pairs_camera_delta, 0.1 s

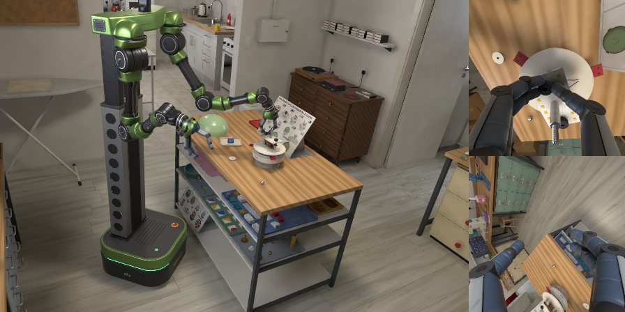R -140 -24 1662, 49 86 12, -80 39 46, 72, tips 0 -45 145, 12 44 147, -12 44 147. L 194 -144 2252, -16 88 45, 97 7 22, 12, tips 0 15 144, 12 -12 145, -12 -16 146. Base. Camera 1093, 9 -88 -47

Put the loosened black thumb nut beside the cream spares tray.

R: position x=-1 y=+0 z=+0 grip=+1 thumb thumb_x=+0 thumb_y=+0 thumb_z=+0 index index_x=+0 index_y=+0 index_z=+0 middle middle_x=+0 middle_y=+0 middle_z=+0 | L: position x=-1 y=-1 z=+0 rotation rx=+3.1 ry=-32.4 rz=-17.1 grip=-12 thumb thumb_x=+0 thumb_y=-21 thumb_z=-10 index index_x=+0 index_y=+13 index_z=-6 middle middle_x=+0 middle_y=+17 middle_z=-7 | base forward=+0 left=+0 turn_left=+0.0
